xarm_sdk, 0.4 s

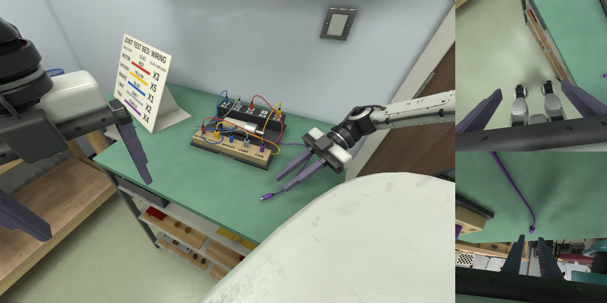R 285 -388 53, 24 79 -57, -96 29 0, 28. L 373 -10 244, 0 0 -100, 0 -100 0, 128. Base. Head -40 44. Camera 133 -53 491, 55 -47 -69, -65 -76 0
right.set_servo_cartesian([285.4, -387.9, 52.9, -179.7, 55.3, -106.5])
right.set_gripper_position(184)
left.set_servo_cartesian([372.7, -10.2, 244.4, 180.0, 0.0, 0.0])
left.set_gripper_position(850)
base.move(0.0, 0.0, 0.0)
head.move(-40.2, 43.9)

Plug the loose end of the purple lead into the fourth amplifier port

right.set_servo_cartesian([296.3, -350.7, 27.3, -180.1, 54.9, -106.8])
left.set_servo_cartesian([372.8, -10.1, 244.6, 180.0, 0.0, 0.0])
